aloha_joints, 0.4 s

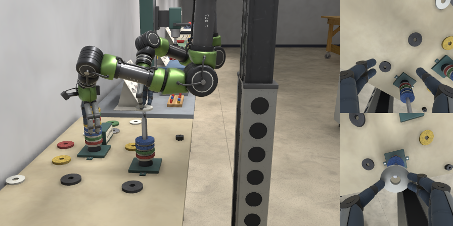R joints -42 -13 124 25 -79 143, 303 43 267, -1 0 -100, -14 -99 0, 46, tips 0 -33 145, 12 31 146, -12 31 147. L joints 12 -4 111 38 -91 115, 460 236 241, 0 0 -100, 53 -85 0, 84, tips 0 51 146, 12 -50 147, -12 -50 147. Torso joints 836. Base. Camera 82 1358 631, 9 -95 -29, -100 -9 -1
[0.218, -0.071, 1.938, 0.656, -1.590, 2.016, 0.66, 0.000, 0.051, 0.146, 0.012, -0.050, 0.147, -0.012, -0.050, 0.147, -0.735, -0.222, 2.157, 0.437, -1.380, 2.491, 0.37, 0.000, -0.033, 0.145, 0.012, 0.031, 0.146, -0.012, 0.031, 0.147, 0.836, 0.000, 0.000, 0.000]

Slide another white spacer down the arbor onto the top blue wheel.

[0.218, -0.071, 1.938, 0.656, -1.590, 2.016, 0.67, 0.000, 0.051, 0.146, 0.012, -0.050, 0.147, -0.012, -0.050, 0.147, -0.736, -0.237, 2.111, 0.440, -1.325, 2.464, 0.25, 0.000, -0.021, 0.142, 0.012, 0.024, 0.145, -0.012, 0.019, 0.145, 0.836, 0.000, 0.000, 0.000]
